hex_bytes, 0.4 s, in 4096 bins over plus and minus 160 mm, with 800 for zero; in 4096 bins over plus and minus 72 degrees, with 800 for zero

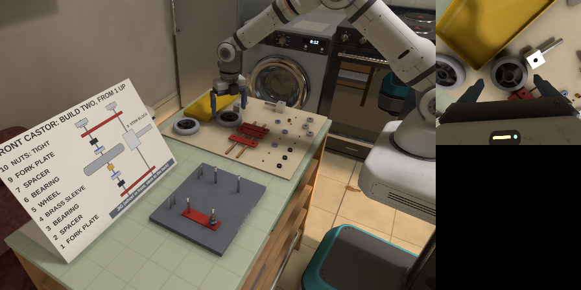R 38 589 1033, 0 100 0, 91 0 41, 110. Camera 1453, 0 59 81, 100 1 0

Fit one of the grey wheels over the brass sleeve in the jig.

800801855800800800000
